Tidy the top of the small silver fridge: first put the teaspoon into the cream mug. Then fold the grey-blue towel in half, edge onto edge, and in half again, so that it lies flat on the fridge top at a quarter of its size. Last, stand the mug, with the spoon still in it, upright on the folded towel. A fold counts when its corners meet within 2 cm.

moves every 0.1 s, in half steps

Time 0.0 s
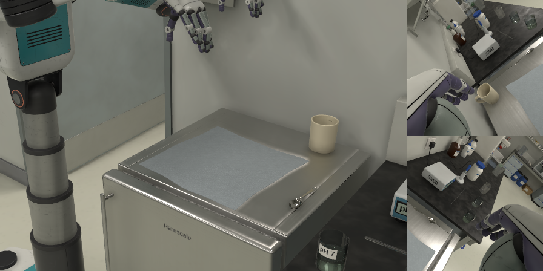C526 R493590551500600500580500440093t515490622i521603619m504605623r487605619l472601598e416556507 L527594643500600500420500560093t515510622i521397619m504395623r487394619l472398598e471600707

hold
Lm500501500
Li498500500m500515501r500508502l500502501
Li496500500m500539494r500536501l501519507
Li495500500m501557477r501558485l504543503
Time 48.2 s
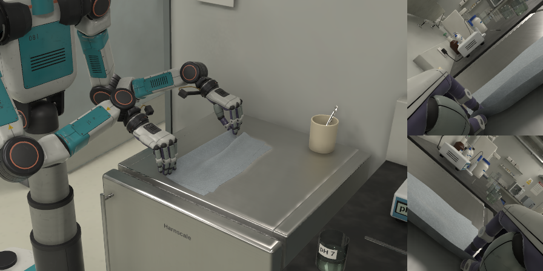C526 R481683566527594480575466443000t516535622i522549619m504547623r488548619l472550606e393657529 L525682624527594479425534557000t518453620i523440622m503451624r487452619l472450606e421670671

R494500502t501511495i499504501m500513502r499510502l497512502 L495500504t498500498i498501500m501491500r499487502l497486502
R493500503t499487500i500524504m500529502r499529502l498524502 L493498505t497523502i499485501m500476500r498472501l499473501
R493500503t499479500i500528503m500529500r499531500l501527500 L491498506t496532502i499480500m500473499r499471499l501473499
R493498505t499476501m501519498r501520498 L491500506t497531502i500482500m500482499r501480499
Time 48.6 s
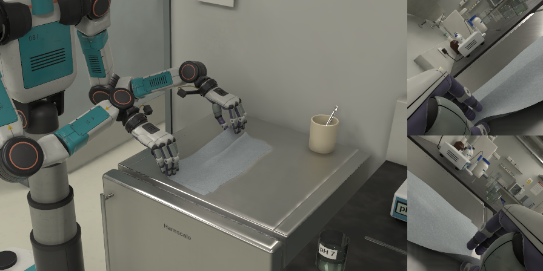C526 R480683566527594479575466443030t515526622i521569623m503572625r486574621l470573608e392658529 L524682625527594480425534557028t516471622i521427624m504430624r486427621l471425608e420670672

R493498505t500487500i500512500m501509498r501508498l502510498 L493500505t499516500i500491499m500489499r502492499l502492498
R493498505t500496500r501502499 L493498505t500505499i500497499
R493498505 L493498503
R493498505 L493498503i500501499
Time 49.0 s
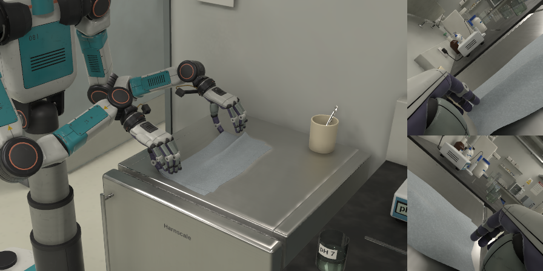C526 R478682567527594480575466443052t515514622i521581623m504581623r487582619l472583606e392658530 L523682626527594480425533557052t515486622i521418623m504419623r488419620l473417606e419669673

R495498504 L493498505
R495498504 L493498505
R494498507 L495498504
R493498505 L495498504
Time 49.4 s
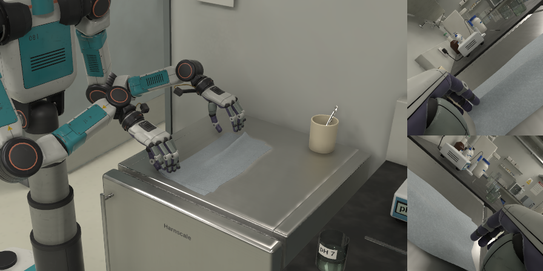C526 R477682568527594480575466443052t515514622i521581623m504581623r487582619l472583606e391658530 L521682627527594480425534557052t515486621i521419623m504419623r488419620l473417606e418669674

R495498504 L493498505
R495498504 L493498505
R493496505 L493496505
R491484506 L491484506
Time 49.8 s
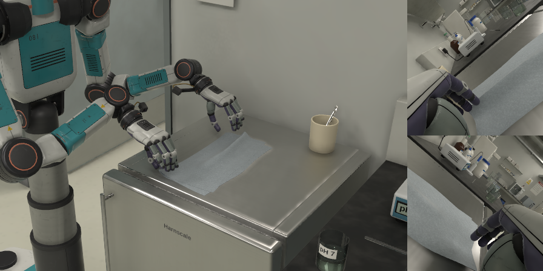C526 R476682569527594480575466443052t515514622i521581623m504581623r487582619l472583606e391659530 L520681628527594480425533557052t515486621i521420623m504419623r488419620l473417606e416669675

R490470506501500502500e510494498 L490470506
R491458506504500505500e518490497 L493458505504500505500e519500503
R499452503508500510500 L498454501509500511500
R507458495511500517500 L507458495511500517500
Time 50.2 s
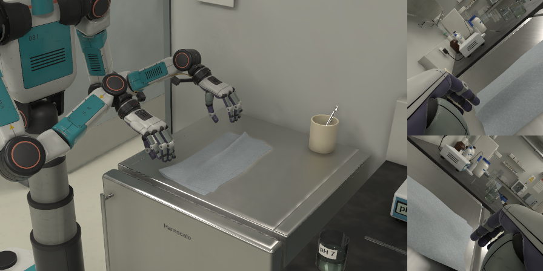C526 R474674570523596483576471442052t515514622i521581623m504581623r487582619l472583606e394657530 L519673629523596483424529558052t515486621i521419623m504419623r488419620l473417606e421668676

R511466491511500517500 L510468494513500516500
R509482494509500511500 L509480494508500510500
hold
R498498501
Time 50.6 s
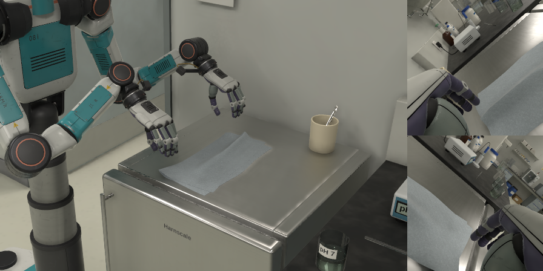C526 R476669569515598489578482441052t515514622i521581623m504581623r487582619l472583606e398656531 L520669628515598488422519559052t515486621i521419623m504419623r488419620l473417606e430667677

L498500501500500500500
hold
Lt500503501i500496500m500499500
L500498500t500510502i501489500m501493501r500512497l500505501
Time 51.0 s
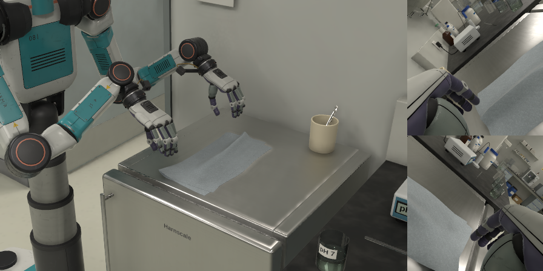C526 R476669569515598489578481441052t515514622i521581623m504581623r487582619l472583606e398656531 L520669628515598488422519559055t515487622i521417623m504418623r488419620l473417606e430667677

Lt500518501i502483498m501484501r501532486l503524499
Lt500520500i502482497m502480500r502541471l506539486
Lt500514499m502484499r503534465l508540468
Lr502518474l508524470
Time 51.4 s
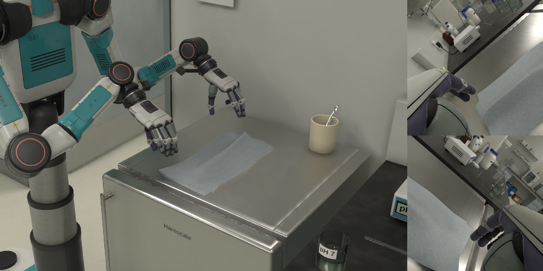C526 R476669569515598489578481441052t515514622i521581623m504581623r487582619l472583606e398656531 L520669628515598488422519559093t515509623i524398620m506397623r490465587l480462586e430667677

Ll504510479
Lr501501496l502502493
L499500498500502500500t500499500i500501501m500501500r500500499l502501494
L507504491503510503500t500495500i500505502m500505500r500500499
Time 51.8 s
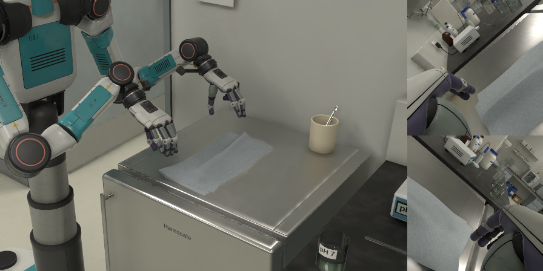C526 R476669569515598489578481441052t515514622i521581623m504581623r487582619l472583606e398656531 L520669627515598488423519560093t515509622i524398620m507396623r491469579l481467572e430667677

L516510481507518508500t500492500i500508502m500508500
L521516472511524511500t500490500i500509503m500510500
R500500500 L523516467511528511500t500492500i500505501m500504500
L523516467513530510500t500490500i500505501m500507500r500501498l501500499
